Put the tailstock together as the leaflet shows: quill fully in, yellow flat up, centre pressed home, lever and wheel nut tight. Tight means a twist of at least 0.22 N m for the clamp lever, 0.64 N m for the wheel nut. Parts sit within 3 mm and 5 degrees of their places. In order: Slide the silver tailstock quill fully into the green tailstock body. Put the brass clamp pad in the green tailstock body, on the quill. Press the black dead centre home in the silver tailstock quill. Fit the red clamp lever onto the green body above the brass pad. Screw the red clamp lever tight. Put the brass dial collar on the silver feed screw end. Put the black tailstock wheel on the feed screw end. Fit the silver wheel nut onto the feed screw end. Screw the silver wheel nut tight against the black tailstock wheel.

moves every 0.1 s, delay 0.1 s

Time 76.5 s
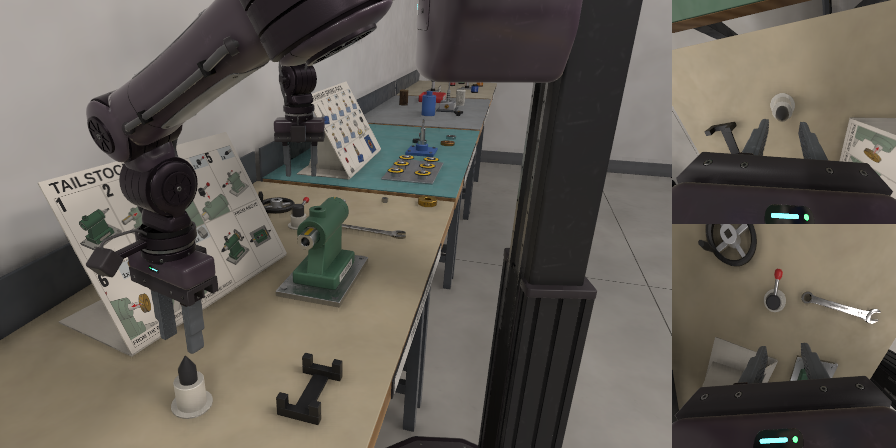C523 R476586534501600500600499498048e520478580 L446599389500600500418500557043e494495345

R494530533501493501500e502512500
R496528523500494500505e497513498
R499523512500496500500
R500515504
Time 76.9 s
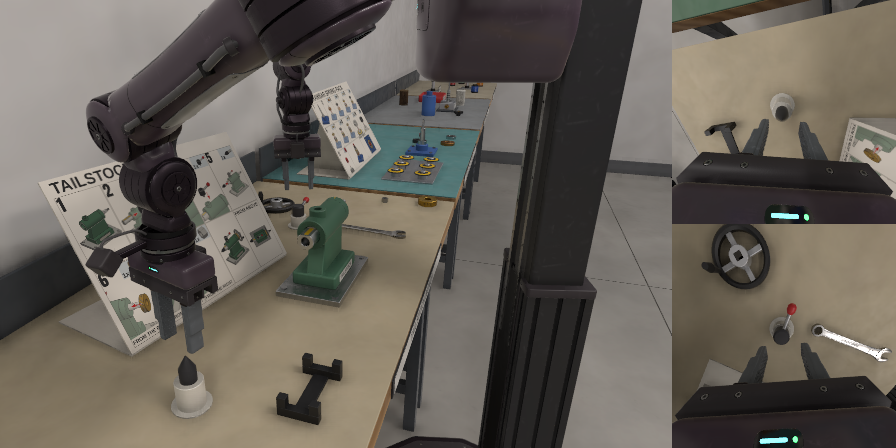C523 R473600549501600500600499510048e522483581 L446599389500600500418500557043e494495345

R501507500
R501502499500500501505
R501501499500500501497
hold
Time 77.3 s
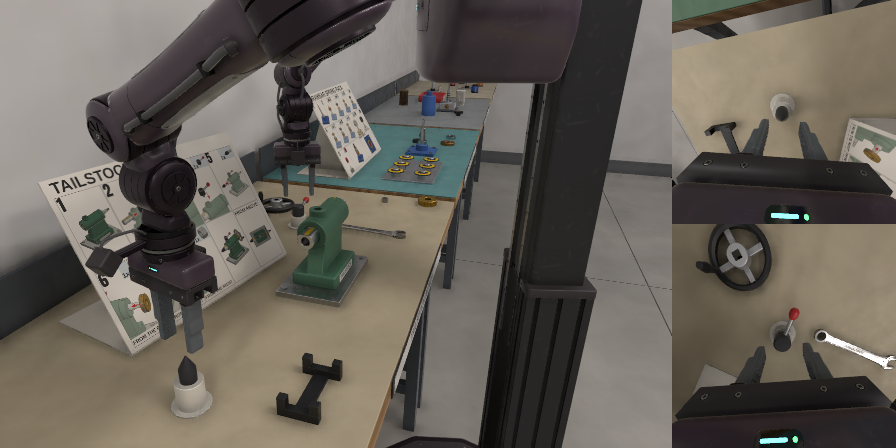C523 R473604550500600500599500511053e520484580 L446599389500600500418500557043e494495344

hold
R501499500500500500507
hold
hold
R501499499
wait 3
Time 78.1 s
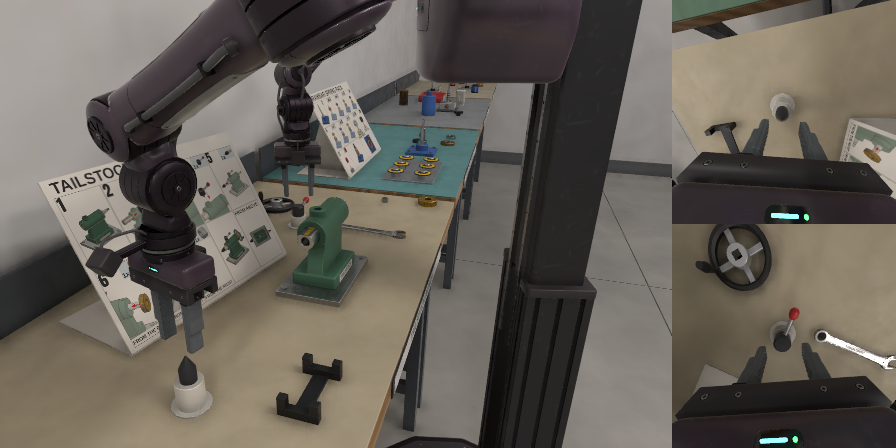C523 R473604550500600500599500511050e520485580 L446599389500600500417500557043e494495344

hold
hold
R501499499
R501499498
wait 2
R501500500
hold
L502502499
